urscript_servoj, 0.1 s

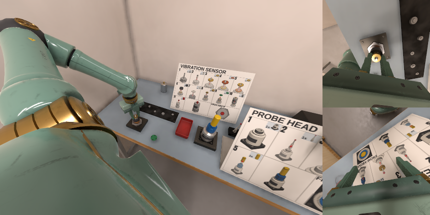R joints 123 32 -122 80 -92 95 -172, 547 -226 250, 0 0 -100, -5 100 0, 110. L joints 15 109 -45 127 100 -60 -49, 271 458 78, 0 0 -100, 100 -9 0, 25. Torso joints 366. Base. Head 48 45. Camera 111 60 545, 47 53 -71, 74 -67 0
servoj([2.1488, 0.5565, -2.1270, 1.3967, -1.6132, 1.6522, -3.0100]) # right
rq_move(0) # right
servoj([0.2597, 1.8998, -0.7835, 2.2205, 1.7462, -1.0413, -0.8504]) # left
rq_move(198) # left
set_torso([0.366])
set_base([0.000, 0.000, 0.0000])
set_head([0.8360, 0.7839])

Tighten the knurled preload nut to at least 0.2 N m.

servoj([0.2771, 1.8954, -0.7937, 2.2198, 1.7503, -1.0510, -1.2088]) # left
rq_move(212) # left
set_base([0.000, 0.000, -0.0002])
